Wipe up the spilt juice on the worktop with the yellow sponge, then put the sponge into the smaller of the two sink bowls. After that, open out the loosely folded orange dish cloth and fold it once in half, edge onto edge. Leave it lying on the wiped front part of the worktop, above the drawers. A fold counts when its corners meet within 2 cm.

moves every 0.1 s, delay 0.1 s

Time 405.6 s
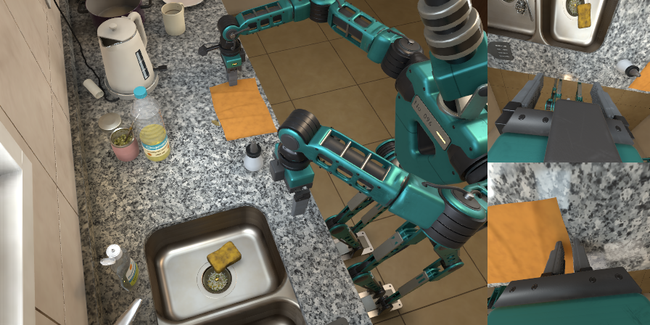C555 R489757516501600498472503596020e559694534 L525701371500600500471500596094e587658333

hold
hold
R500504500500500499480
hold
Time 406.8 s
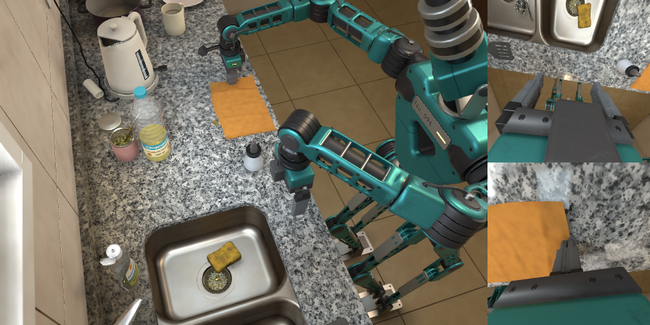C555 R489757515501600497472503596001e559694534 L524701371500600500471500596094e587659333

R503482491501501500500
R504473486502501500500
R505470480503500501500
R506472475503500501500
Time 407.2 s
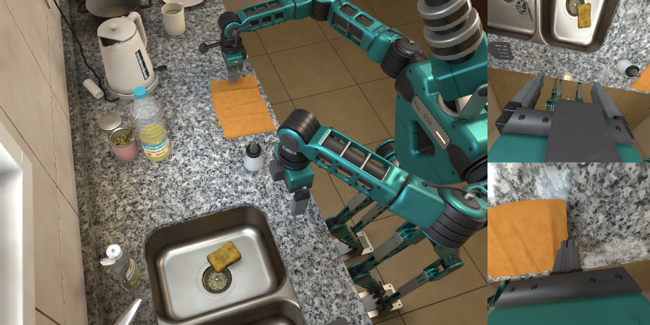C555 R490748511501600500473500596001e560691534 L524701371500600500471500596094e587658333

R507478472504500501500
R508483469505500501500
R509486467505500501500
R509490466504501501500
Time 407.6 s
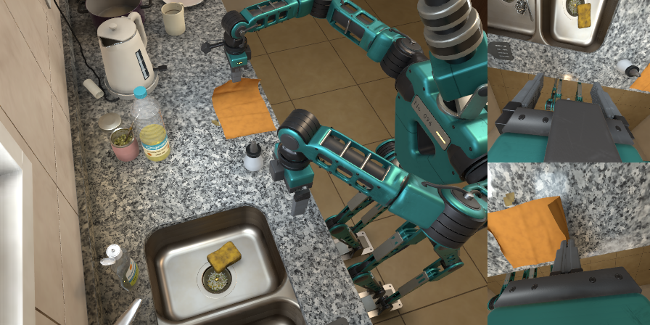C555 R493739500499600506473494596001e558689532 L524701371500600500471500596094e587658333

R509495465504501501500
R509500465505500501500e487493485
R509506465505500501500e487493484
R509511466504500501500e486495482
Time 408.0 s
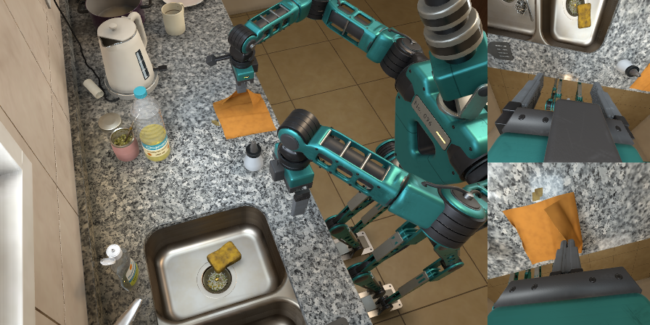C555 R498737482497599514474485595001e552685525 L524701371500600500471500596094e587659333

R509515468504500501500e486499482
R508516469504501501500
R508516471504501501500
R507516475503500501500
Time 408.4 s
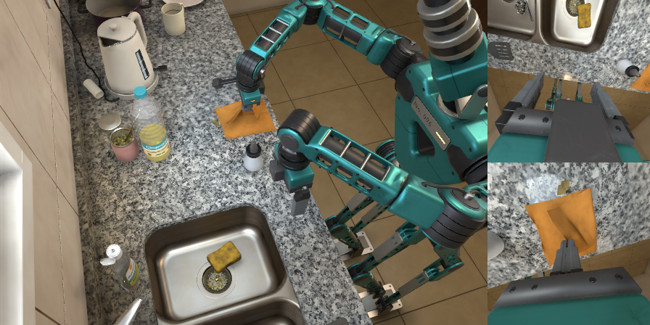C555 R502743468495598521475479594001e545685516 L524701371500600500471500596094e587659334

R505515482502500501500
R503514488
R502514492501500500500
R502514493502500500500
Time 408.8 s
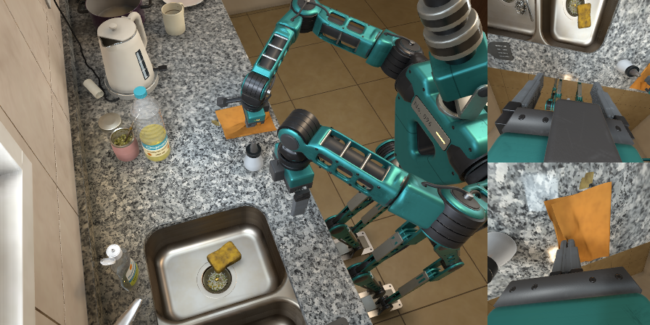C555 R504749461494597523475476594001e542687512 L524701371500600500471500596094e587659333

R502513494
R501510496501500501500
R500506498
hold
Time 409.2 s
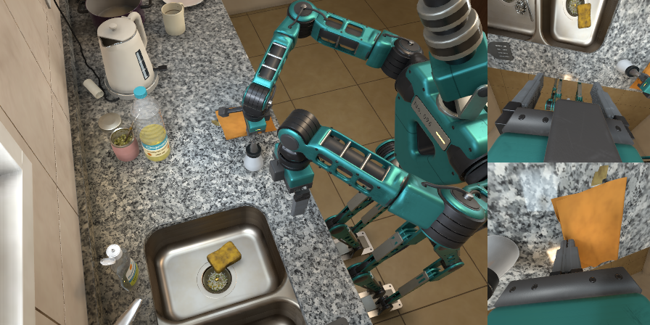C555 R505755458494596526476474593001e541689509 L524701371500600500471500596094e587659333

hold
hold
R501494502501500500500
R501487503502500500500
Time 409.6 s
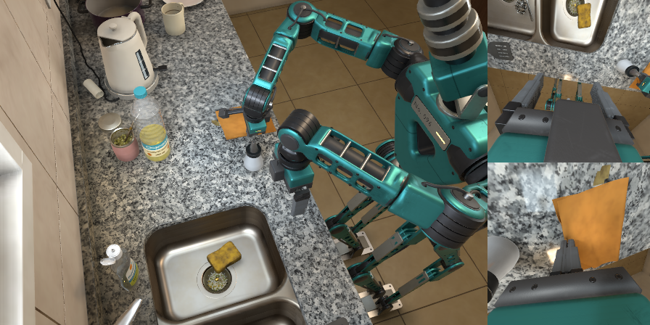C555 R505755458494596526476473593001e540689509 L524701371500600500471500596094e587659333

R501479505505500501500
R501473508508500502500
R501471510512500503500e500482493
R501473512515500504500e500477489
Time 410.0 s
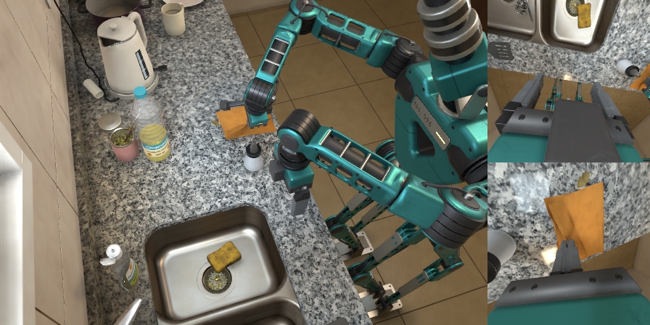C555 R505743462491592537477462589001e541683507 L524701371500600500471500596094e587659333

R501479511514500504500e500478487
R501486508511500502500e500485490
R501493504506500501500
R500498501
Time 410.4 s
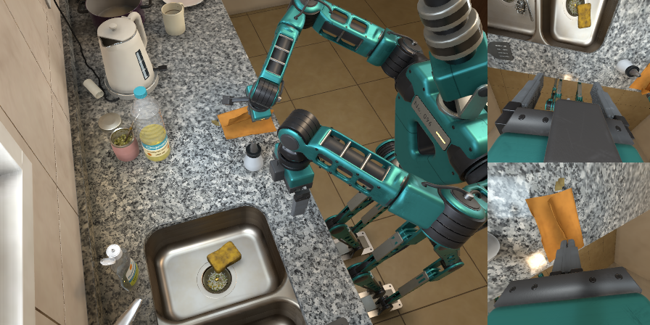C555 R505737465487585551478447582001e541676504 L524701371500600500471500596094e587659333

hold
hold
R500500500
hold
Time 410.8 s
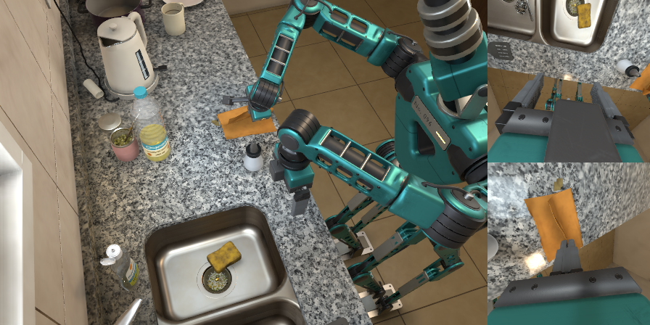C555 R505737465487585552478447582001e541676503 L524701371500600500471500596094e587659333

hold
hold
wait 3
R499499502497500499500
R498498504492500498500
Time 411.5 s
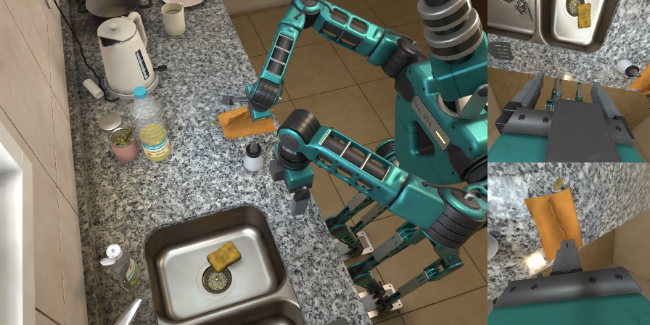C555 R505737465487585551478447582001e541676505 L524701371500600500471500596094e587659333

R497497506486500497500
R497496507482500495500
R497495508480500495500
R496495509480500495500
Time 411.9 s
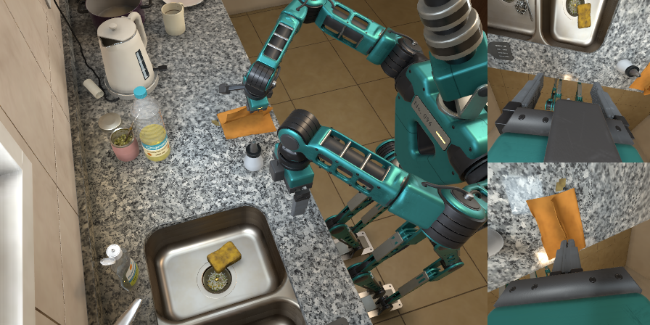C555 R504735468492594534476465591001e545678513 L524701371500600500471500596094e587659333

R496495508480500495500
R496494507480500495500
R497495506484500496500
R498497504490500497500
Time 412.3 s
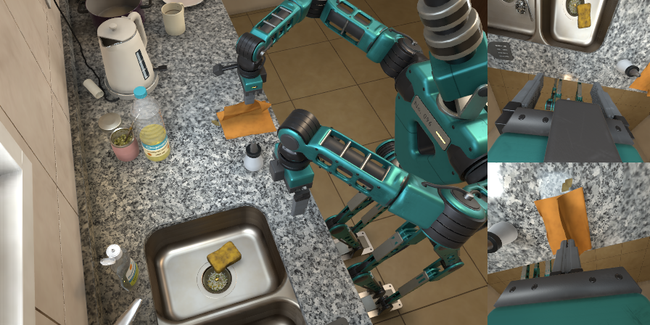C555 R502732472500600501475499597001e553683526 L524701371500600500471500596094e587659333

R499499502495500499500
hold
hold
hold
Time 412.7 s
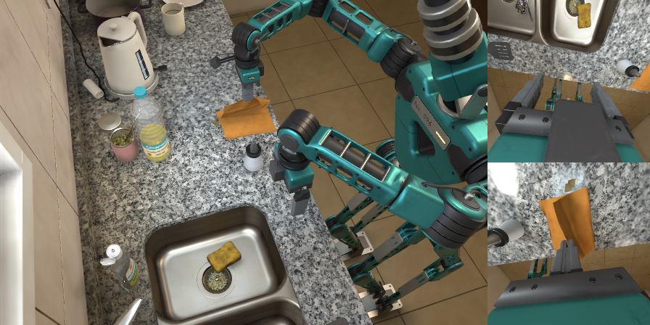C555 R502732472502600494474507596001e554684527 L524701371500600500471500596094e587659333

hold
hold
hold
hold
